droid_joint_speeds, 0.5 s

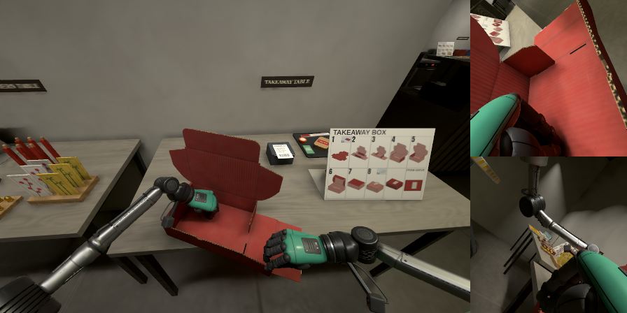R joints -18 70 -19 123 139 -42 -105, 263 -113 886, 7 61 -79, 8 79 61, 0, tips 15 46 122, 22 51 126, 4 49 125, -12 51 122, -27 53 110. L joints 35 28 -44 87 69 -66 -65, 470 59 799, 15 -1 -99, 4 100 -1, 0, tips 15 -39 125, 21 -51 126, 4 -50 125, -13 -51 122, -27 -53 109. Torso joints 301. Base. Head -5 35. Camera 115 -8 1368, 78 -7 -63, -9 -100 1

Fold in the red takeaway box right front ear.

[-0.12, -0.08, -0.09, 0.13, -0.12, 0.14, -0.05, 1.00, 0.000, 0.000, 0.000, 0.000, 0.000, 0.000, 0.000, 0.000, 0.000, 0.000, 0.000, 0.000, 0.000, 0.000, 0.000, 0.00, 0.00, 0.00, 0.00, 0.00, 0.00, 0.00, 1.00, 0.003, -0.024, -0.011, -0.002, 0.012, -0.005, 0.000, 0.005, -0.004, 0.000, 0.000, 0.000, 0.000, 0.000, 0.000, 0.000, 0.000, 0.000, 0.000, 0.00, 0.00]
